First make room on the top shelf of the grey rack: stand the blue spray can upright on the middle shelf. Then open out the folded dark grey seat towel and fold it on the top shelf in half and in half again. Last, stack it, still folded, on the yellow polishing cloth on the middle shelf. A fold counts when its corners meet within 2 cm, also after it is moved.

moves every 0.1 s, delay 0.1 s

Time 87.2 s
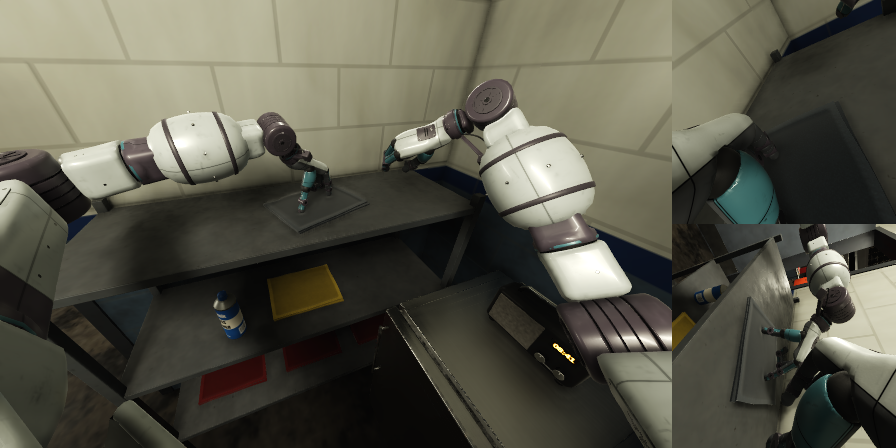C533 R546554410488573568401493490022t521528653i522588655m509554593e606580296 L485582419500600501442501418085t521514652i522371653m508446593e372538335 E525533

L500500500
hold
hold
hold
hold
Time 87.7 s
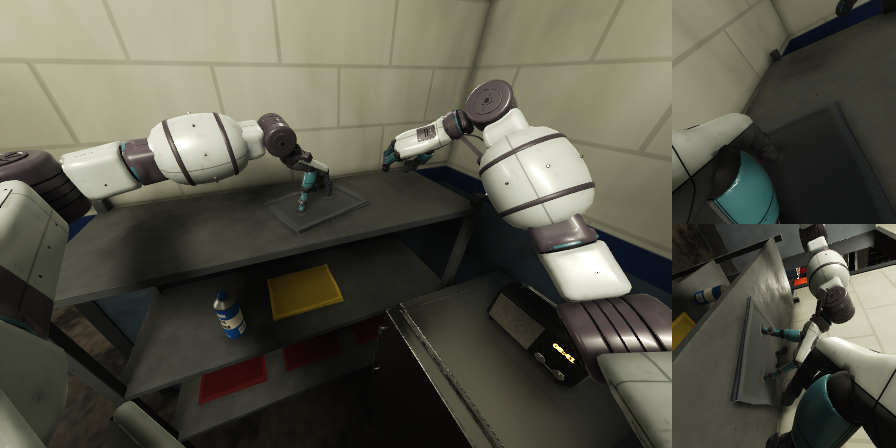C533 R546554410488573568401493490022t521528653i522588655m509554593e606580296 L485582419500600501442501418086t521514652i522370652m508446593e372539335 E525533

hold
Li500501500
hold
Lt501499500i500501500
Li500502500
Li500504501
Li500505502
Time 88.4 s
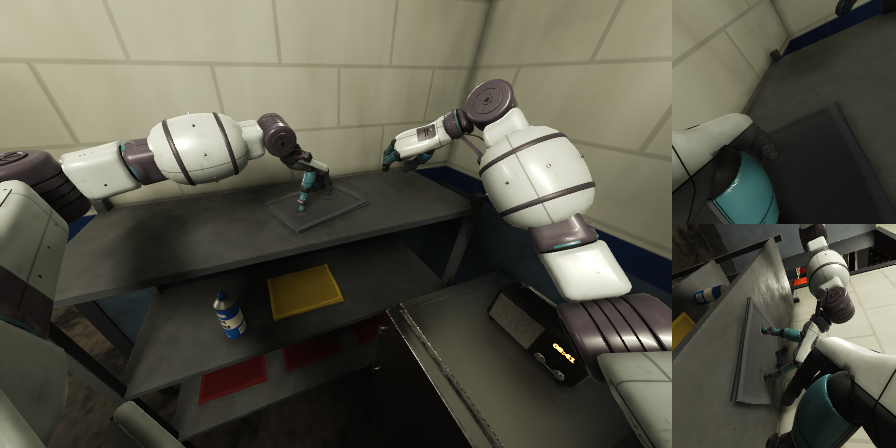C533 R546554410488573568401493490022t521528653i522588655m509554593e606580296 L485582419500600501442501418085t522514652i522372652m508446593e372539335 E525533

Li500507502
Li500507502
Li501507502
hold
Lt500499500i501505501
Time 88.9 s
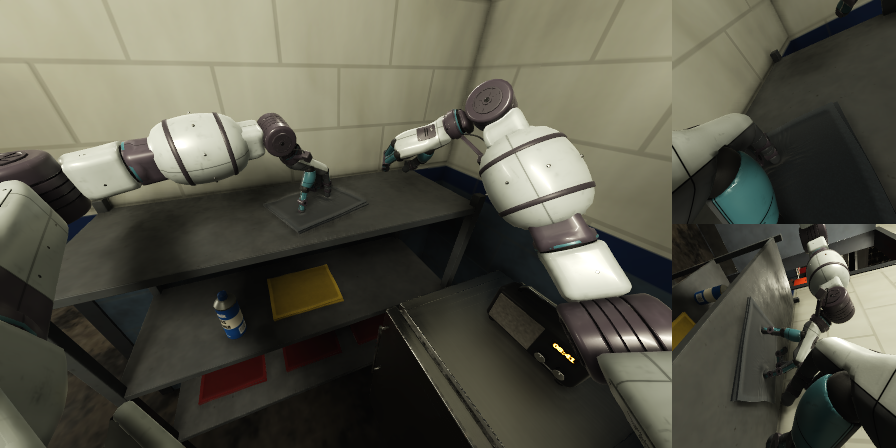C533 R546554410488573568401493490022t521528653i522588655m509554593e606580296 L485582419500600501442501418081t522514651i522379655m508446593e372539335 E525533

hold
Lt500499500
hold
Lt500498500
Lt500496501
Lt500495501i500503501
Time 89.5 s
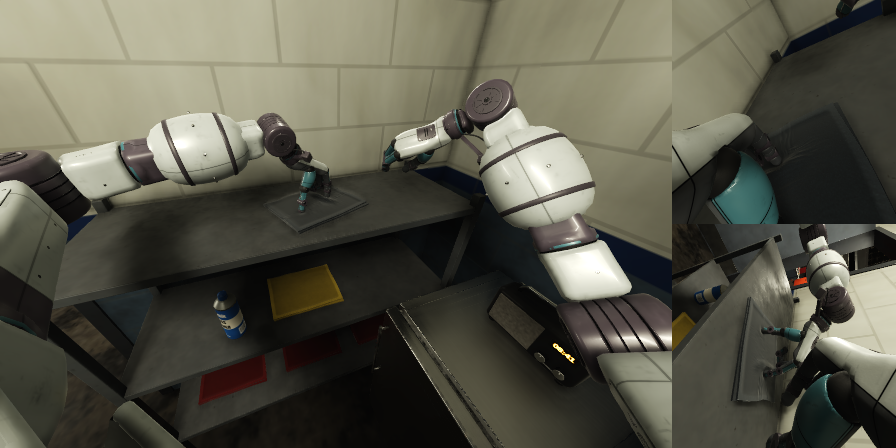C533 R546554410488573568401493490022t521528653i522588655m509554593e606580296 L485582419500600501442501418079t522513651i522381655m508446593e372539335 E525533

hold
hold
hold
Li500502500
hold
Li500501500
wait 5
Lt501499500
L499501500500497500500
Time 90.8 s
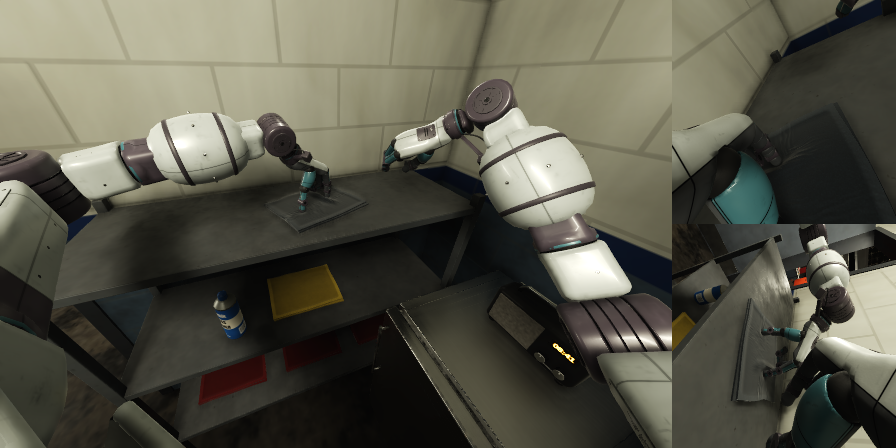C533 R546554410488573568401493490022t521528653i522588655m509554593e606580296 L485582419500600501442501418075t522509652i522382655m508446593e372539335 E525533

L498501500500493500500
L497501500500489501500
L497501499500486501500i500501500
L496501499500483500500
L496501499500482500500
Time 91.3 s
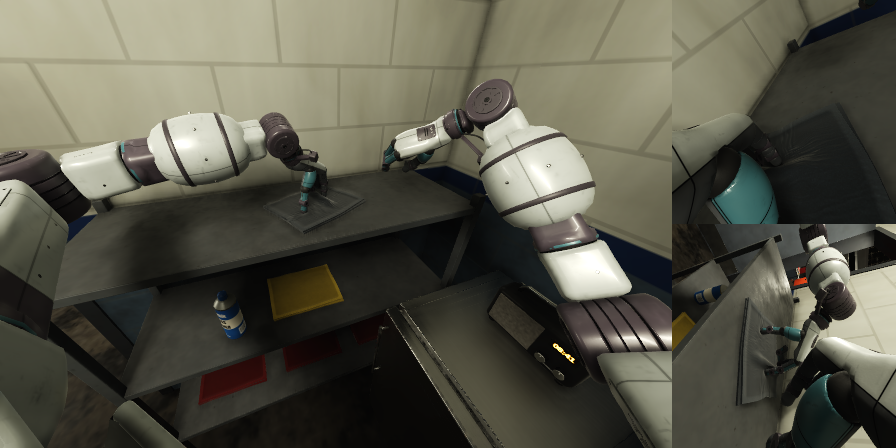C533 R546554410488573568401493490022t521528653i522588655m509554593e606580296 L483582418500600501457501410074t522508652i522382655m508446593e372538335 E525533

L496501499500481501500
L496501499500481501500
L496501499500482500500
L496501499500482500500i500501501
L496501499500481501500
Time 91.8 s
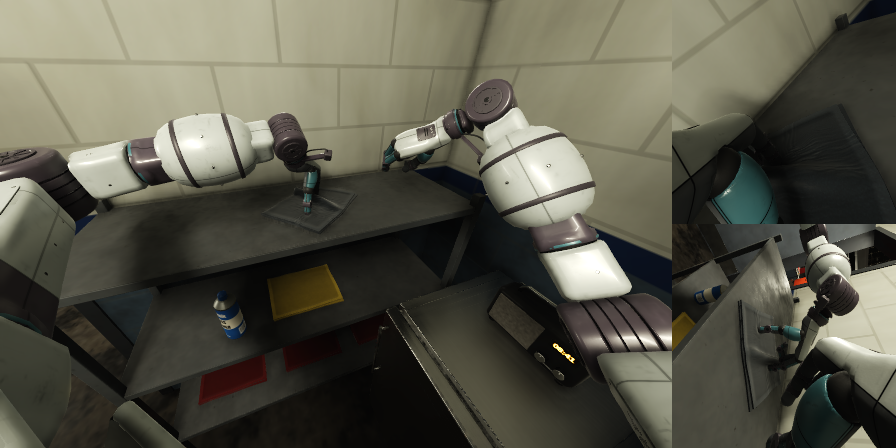C533 R546554410488573568401493490022t521528653i522588655m509554593e606580296 L481582418501600501490501401074t522508652i522382655m508446593e374538337 E525533

L496502499500481501500i500501500
L496502500500482501500
L496501500499482501500i500499499
L496501499499481501500
L496502499500481501500
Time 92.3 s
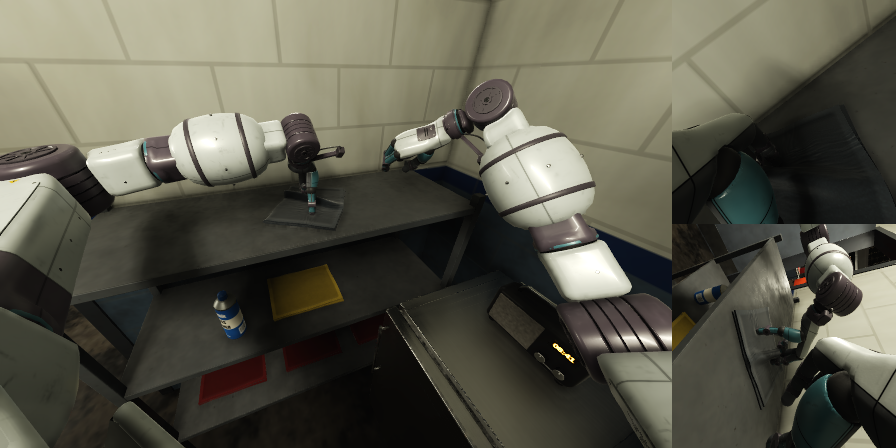C533 R546554410488573568401493490022t521528653i522588655m509554593e606580296 L479582417500600501524501403074t522508652i522382655m508446593e379538341 E525533

L496502499500482501500
L496501499500483500500i500501501
L498501499499485500500i500502501
L498502500499488501500i500501500
L498502500500492501500
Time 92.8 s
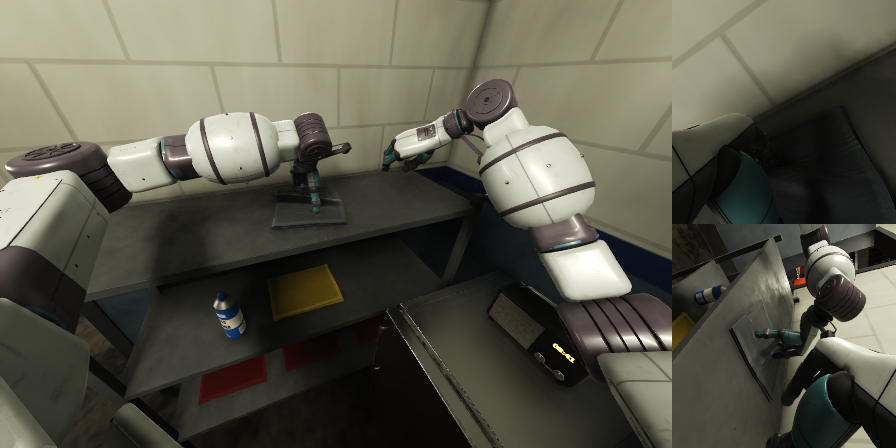C533 R546554410488573568401493490022t521528653i522588655m509554593e607580296 L477582417500600501552501415074t522508652i522382656m508446593e385537345 E525533

L499501500500496501500
Lt501499500i499500500
L500501500i499501500
Li499501501
hold
L500501500500499500500i500501500
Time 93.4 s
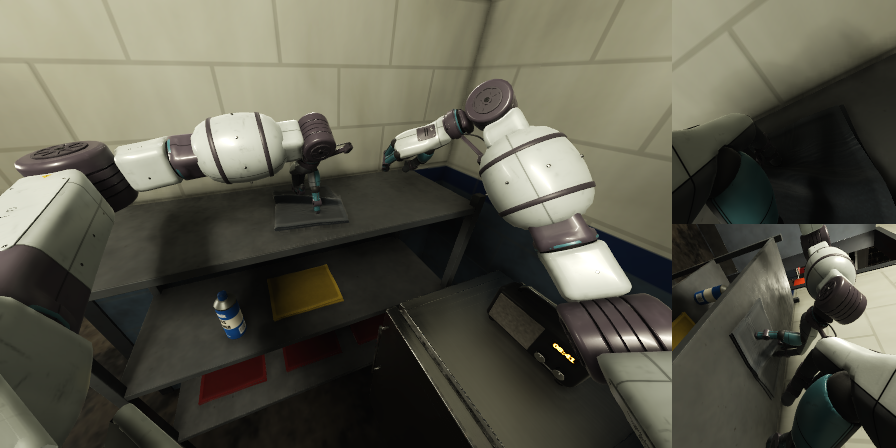C533 R546554410488573568401493490022t521528653i522588655m509554593e606580296 L477582416499600501557501418074t523508652i522382655m508446593e387537346 E525533

Li500500499
L500500500500500500500i500498499
L500498501
L500494501i501500500
L500489500i501500500
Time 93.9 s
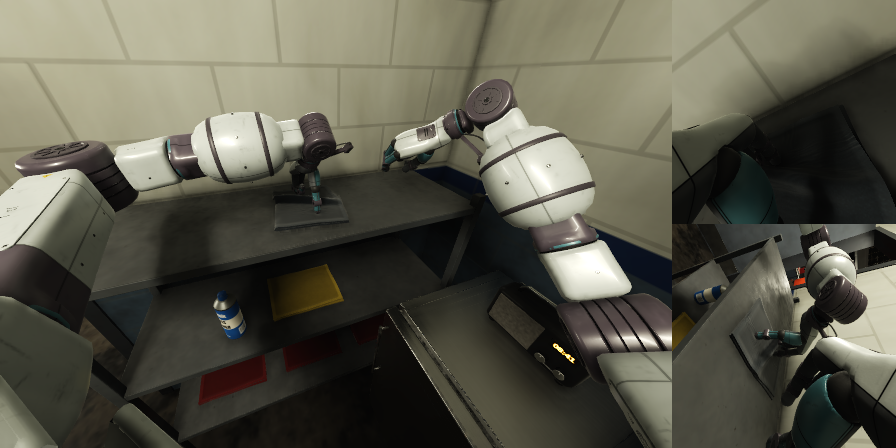C533 R546554410488573568401493490022t521528653i522588655m509554593e606580296 L477582416499600501557501418074t523508652i522381655m508446593e387537346 E525533

L500484500t499503501i500493499
L500486500t499504500i499491498
L500493500t499504500i499492498
Lt500503499i500497499
hold
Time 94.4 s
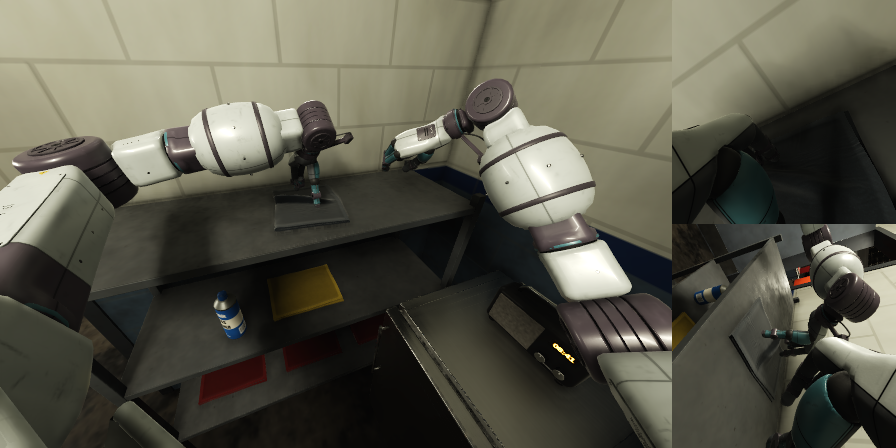C533 R546554410488572568401493490022t521528653i522588655m509554593e606580296 L476576416499600501557501418081t522512652i522375654m508446593e388536346 E525533

Lt500499500i500501500
L501498504t500496501i500505501
L503495509500502500500t500493501i500508501
L504495512500506502500t500490501i500509501
L504497511500511504500t500489501i500510501
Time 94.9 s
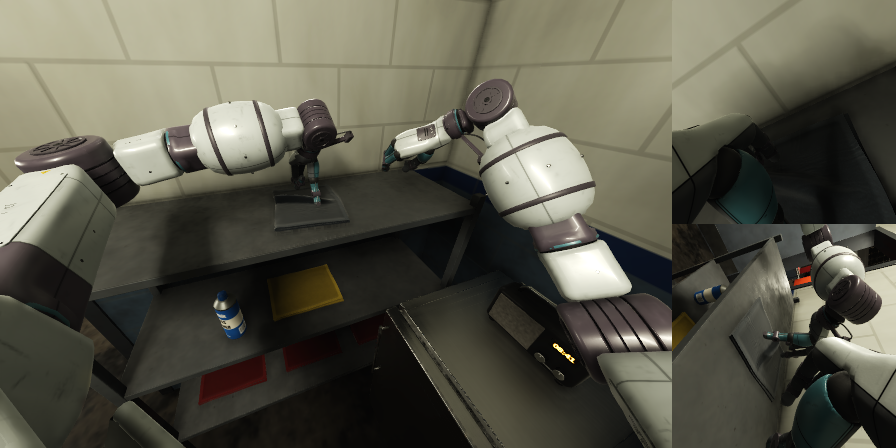C533 R546554410488573568401493490022t521528653i522588655m509554593e607580296 L477575418499600501556501417079t522510652i522377654m508446593e389535347 E525533

L504500511500515506500t500491501i500510500
L503501511501516506500i500510500e499496499
L504501512501516506500t500497498i500510500
L504500514501517506500t500495499i500510500
L505501515500517506500t500492500i500511500
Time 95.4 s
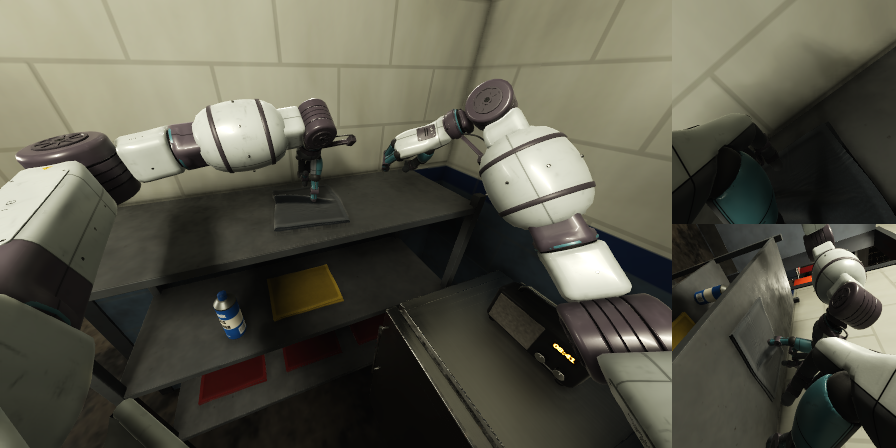C533 R546554410488573568401493490022t521528653i522588655m509554593e607580296 L479574424489599503533506406058t522498654i522393655m508446593e390534347 E525533

L505502516500516506500t500490500i500511500
L505502517501516506500t499489500i500511500
L505501516501517505500t500489500i501510500
L504501516501517505500t500490500i500505500
L504501516501517506500t500490500i500504500e500497500
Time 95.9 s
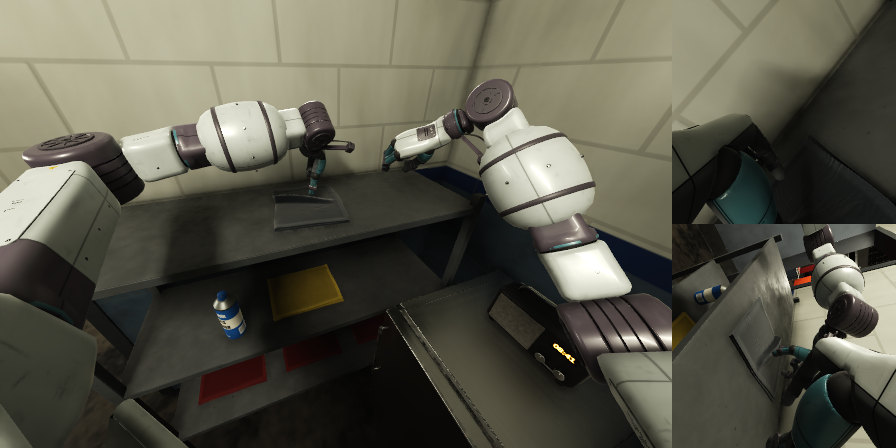C533 R546554410488573568401493490022t521528653i522588655m509554593e606580296 L481574433479597508502508400035t521483653i522410655m508446593e391534347 E525533

L505501516501517506500t500490500
L505501516500516505500t500495499i501509498m500500499
L505501516500516505500t500501500i500501500m501500500
L505501516501517506500t500499500
L504501515501517506500t500496500i500502500m500500499
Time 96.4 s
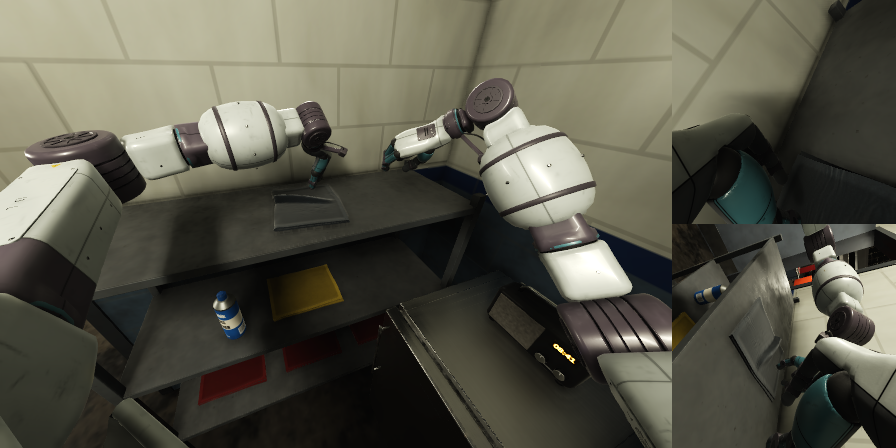C533 R546553410488572568401493490022t521528653i522588655m509554593e606580296 L483575442472595516471507405021t522473653i523417654m508446593e392533348 E525533

L504501515501516505500t501487498i502511498m500500497
L504501513501514504500t500499500i500499500m499500500
L503501510500511504500
L502501508500508503500t499505501m500500502e502497500
L501501505500505502500
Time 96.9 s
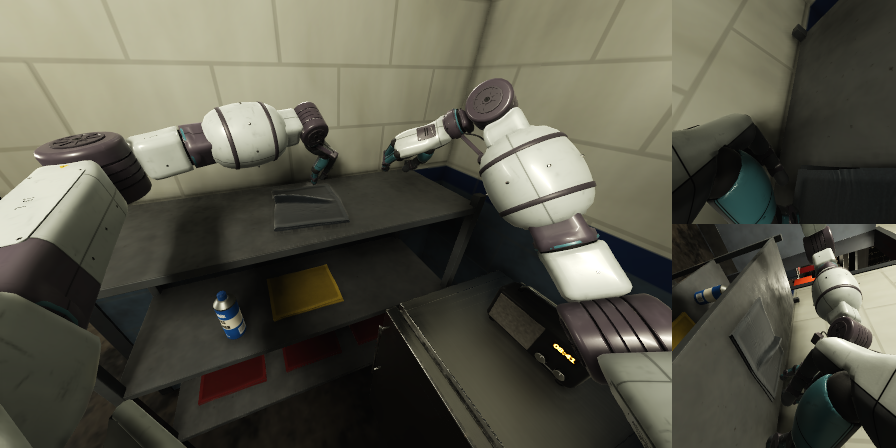C533 R546553410488573568401493490022t521528653i522588655m509554593e606580296 L485575449468591525446504416016t522468653i523417654m508446592e394534349 E525533

L500500503500503501500
hold
hold
hold
hold
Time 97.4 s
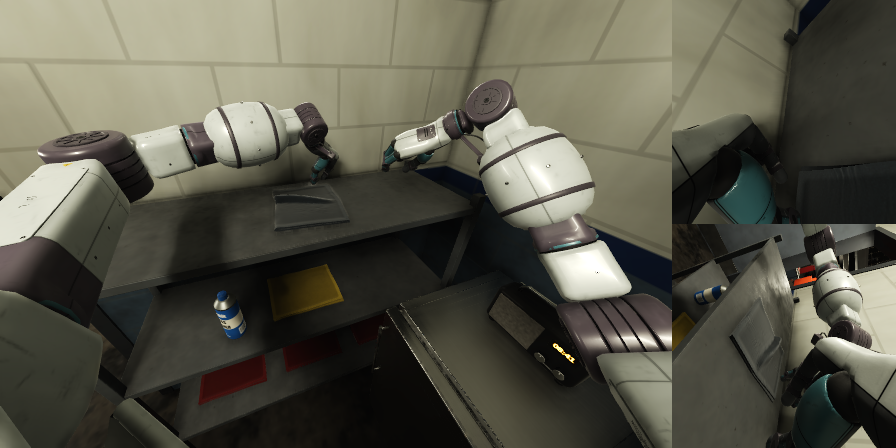C533 R546554410488573568401493490022t521528653i522588655m509554593e606580296 L486575451467591526441503419020t521470653i523414655m509446593e395534350 E525533

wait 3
L500500500
hold
hold
L502505500
L503510500500501500500
L503512501
L503510501499501501500
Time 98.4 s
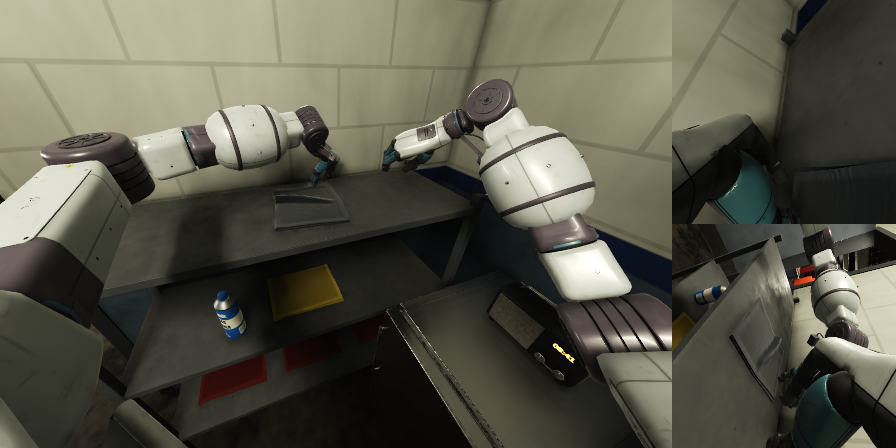C533 R546554410488573568401493490022t521528653i522588655m509554593e606580296 L486578451468591527441503419020t521470653i523414655m509446593e395534350 E525533

L502505501
L501501500500501500500
hold
hold
hold
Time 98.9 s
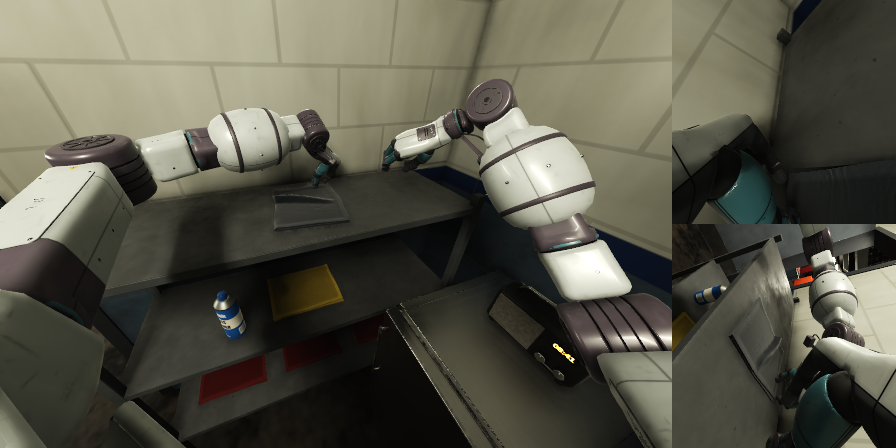C533 R546554410488573568401493490022t521528653i522588655m509554593e606580296 L487580452467591527440502420020t521470653i523414655m509446593e395535350 E525533

hold
hold
L500503500
L500505500
L500506500
L500506500
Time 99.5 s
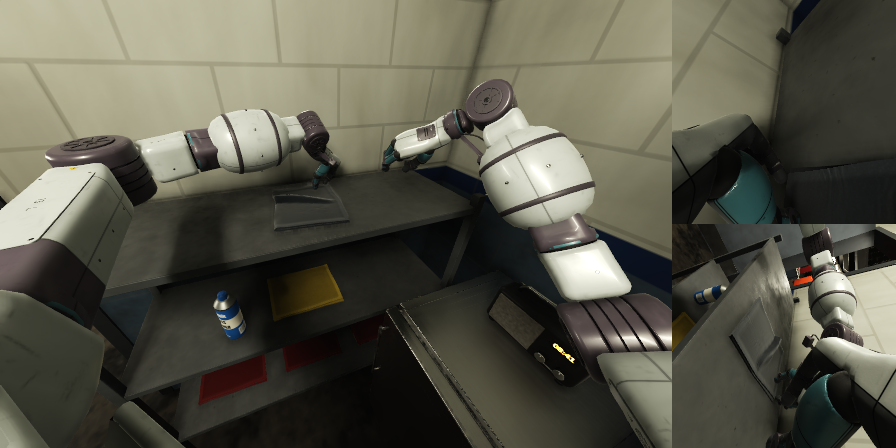C533 R546554410488573568401493490022t521528653i522588655m509554593e606580296 L487581452468591527440502420020t521470653i523414655m509446593e395536350 E525533

L500506500
L500507500
L500500501
L499499501t502501500i499499500
Lt503501500
